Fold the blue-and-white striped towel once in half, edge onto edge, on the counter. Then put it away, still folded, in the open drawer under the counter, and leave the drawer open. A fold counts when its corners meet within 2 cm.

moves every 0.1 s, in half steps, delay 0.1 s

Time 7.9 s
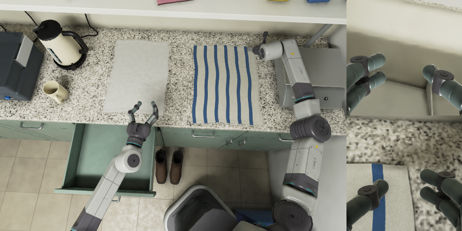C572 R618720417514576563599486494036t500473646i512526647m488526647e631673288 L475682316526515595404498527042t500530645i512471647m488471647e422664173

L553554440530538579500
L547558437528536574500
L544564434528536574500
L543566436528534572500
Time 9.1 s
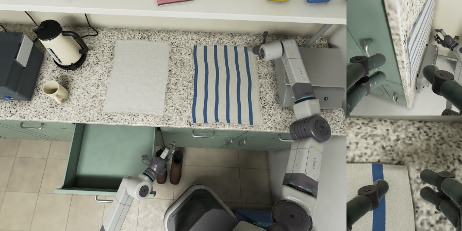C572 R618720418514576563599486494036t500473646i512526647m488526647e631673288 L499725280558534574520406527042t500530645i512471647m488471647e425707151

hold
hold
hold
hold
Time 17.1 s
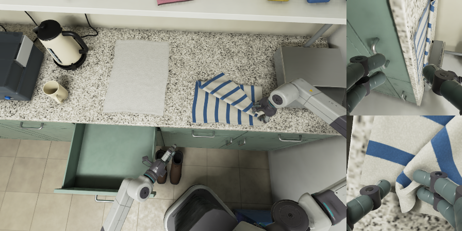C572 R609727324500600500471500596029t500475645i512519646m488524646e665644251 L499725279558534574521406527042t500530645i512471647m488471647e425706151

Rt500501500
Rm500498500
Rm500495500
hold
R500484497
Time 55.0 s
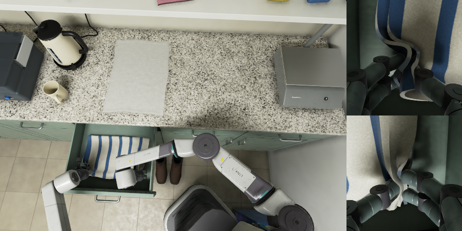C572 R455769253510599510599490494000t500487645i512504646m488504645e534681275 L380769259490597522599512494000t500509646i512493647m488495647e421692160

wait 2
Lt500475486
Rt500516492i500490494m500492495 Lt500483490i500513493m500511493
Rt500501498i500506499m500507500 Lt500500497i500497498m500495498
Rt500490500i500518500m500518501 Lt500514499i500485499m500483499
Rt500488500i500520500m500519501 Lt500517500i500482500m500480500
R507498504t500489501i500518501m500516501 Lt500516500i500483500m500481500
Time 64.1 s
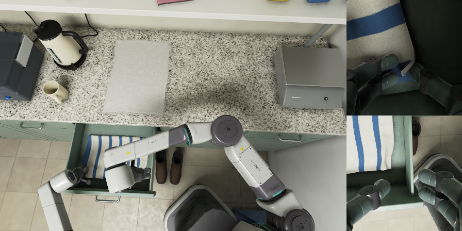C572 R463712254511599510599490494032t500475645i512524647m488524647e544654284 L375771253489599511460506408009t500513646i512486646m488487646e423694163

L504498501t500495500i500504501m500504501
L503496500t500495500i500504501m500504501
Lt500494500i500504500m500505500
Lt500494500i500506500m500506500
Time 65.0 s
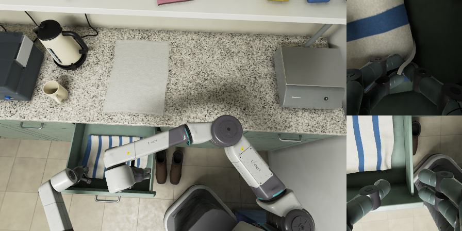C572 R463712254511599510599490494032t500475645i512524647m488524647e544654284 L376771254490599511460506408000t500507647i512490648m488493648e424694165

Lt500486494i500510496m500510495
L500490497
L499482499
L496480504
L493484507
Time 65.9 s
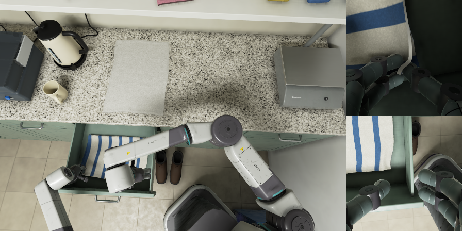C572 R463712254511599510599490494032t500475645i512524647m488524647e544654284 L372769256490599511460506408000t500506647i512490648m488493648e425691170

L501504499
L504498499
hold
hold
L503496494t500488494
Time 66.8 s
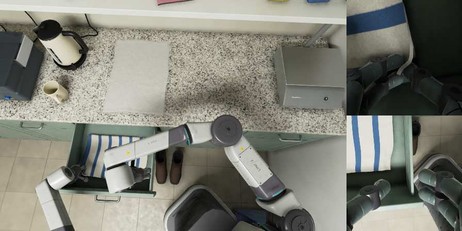C572 R463712254511599510599490494032t500475645i512524647m488524647e544654284 L372770255489599510460505408001t500508646i512489647m488491647e425692169

L503496489i500491500m500490500
L504496490t500505500i500496500
L504494490t500501500m500499500
L503494491
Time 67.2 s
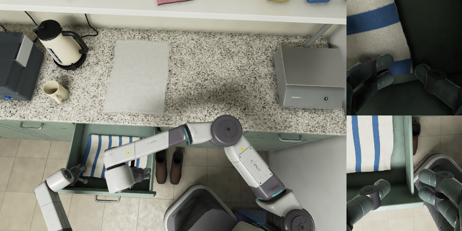C572 R463712254511599510599490494032t500475645i512524647m488524647e544654284 L372770253489599510460505408024t500521645i512480646m488480646e424692167

L504492493
L504480496
L503464497
L501454499
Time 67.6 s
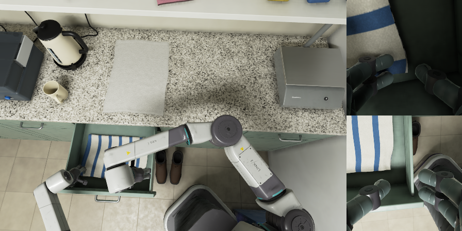C572 R463712254511599510599490494032t500475645i512524647m488524647e544654284 L372768252489599510460505408024t500521645i512480646m488480646e422692164

L504452499
L504456499
L503466500
L504480501
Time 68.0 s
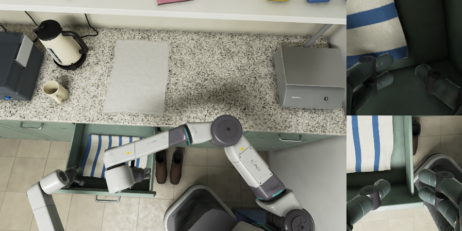C572 R463712254511599510599490494032t500475645i512524647m488524647e544654284 L372759252489599510460505408024t500521645i512480646m488480646e420689162

hold
hold
L506470500
L507438501
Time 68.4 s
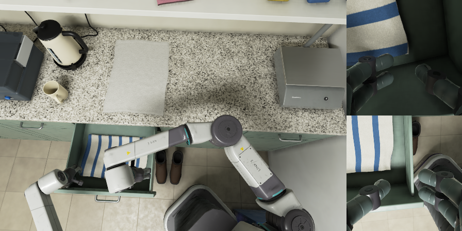C572 R463712254511599510599490494032t500475645i512524647m488524647e544654284 L372758252489599510460505408024t500521645i512480646m488480646e420689162

L507410501
L509398503
L509388505
L509390505
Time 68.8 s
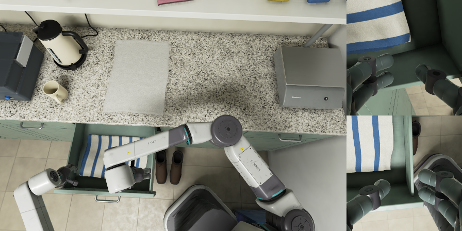C572 R463712254511599510599490494032t500475645i512524647m488524647e544654284 L373740253489599510460505408024t500521645i512480646m488480646e418683160

L510392504
L510396504
L507418501
L504444501
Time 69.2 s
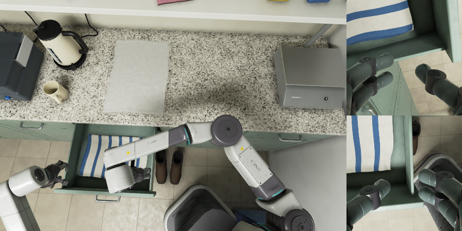C572 R463712254511599510599490494032t500475645i512524647m488524647e544654284 L374715254489599510460505408024t500521645i512480646m488480646e416671162

L504470501
hold
hold
hold
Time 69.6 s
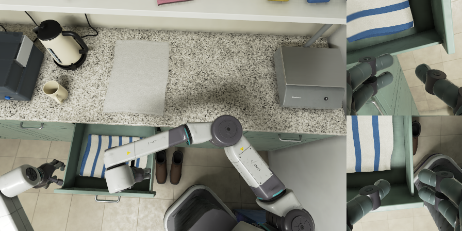C572 R463712254511599510599490494032t500475645i512524647m488524647e544654284 L374710254489599510460505408024t500521645i512480646m488480646e416669163

hold
hold
hold
hold
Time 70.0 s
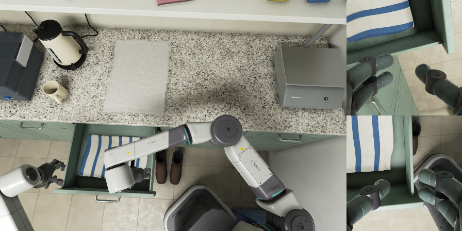C572 R463712254511599510599490494032t500475645i512524647m488524647e544654284 L374710254489599510460505408024t500521645i512480646m488480646e416669163

hold
hold
hold
hold
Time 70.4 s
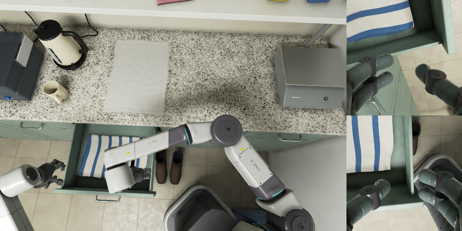C572 R463712254511599510599490494032t500475645i512524647m488524647e544654284 L374710254489599510460505408024t500521645i512480646m488480646e416669163

done
